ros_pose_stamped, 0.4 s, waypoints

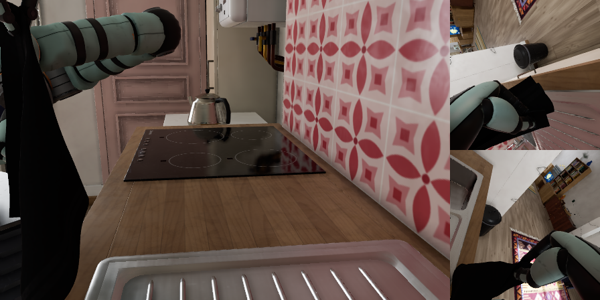R 526 -47 346, 0 0 -100, 14 -99 0, 0, tips 12 33 104, 14 44 105, 5 38 52. L 492 -8 165, 68 38 -63, -23 92 30, 0, tips 10 -35 105, 15 -42 105, 5 -38 53. Camera 955 -233 323, -60 75 -27, 78 62 0
right_pose: {position: {x: 0.5258, y: -0.0469, z: 0.3458}, orientation: {x: 0.997, y: 0.072, z: 0.001, w: 0.000}}
right_gripper: {position: 0.0000}
right_thumb: {thumb_x: 0.0117, thumb_y: 0.0329, thumb_z: 0.1040}
right_index: {index_x: 0.0142, index_y: 0.0437, index_z: 0.1046}
right_middle: {middle_x: 0.0052, middle_y: 0.0383, middle_z: 0.0523}
left_pose: {position: {x: 0.4915, y: -0.0080, z: 0.1654}, orientation: {x: -0.049, y: 0.902, z: 0.188, w: 0.387}}
left_gripper: {position: 0.0000}
left_thumb: {thumb_x: 0.0104, thumb_y: -0.0347, thumb_z: 0.1047}
left_index: {index_x: 0.0147, index_y: -0.0415, index_z: 0.1051}
left_middle: {middle_x: 0.0053, middle_y: -0.0377, middle_z: 0.0528}

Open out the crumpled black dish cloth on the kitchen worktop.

right_pose: {position: {x: 0.5255, y: -0.0464, z: 0.3457}, orientation: {x: 0.997, y: 0.081, z: 0.001, w: 0.000}}
right_thumb: {thumb_x: 0.0155, thumb_y: 0.0560, thumb_z: 0.0931}
right_index: {index_x: 0.0179, index_y: 0.0232, index_z: 0.0937}
right_middle: {middle_x: 0.0052, middle_y: 0.0383, middle_z: 0.0522}
left_pose: {position: {x: 0.4911, y: -0.0039, z: 0.1688}, orientation: {x: -0.046, y: 0.904, z: 0.184, w: 0.384}}
left_thumb: {thumb_x: 0.0141, thumb_y: -0.0501, thumb_z: 0.0984}
left_index: {index_x: 0.0166, index_y: -0.0263, index_z: 0.0982}
left_middle: {middle_x: 0.0053, middle_y: -0.0377, middle_z: 0.0527}
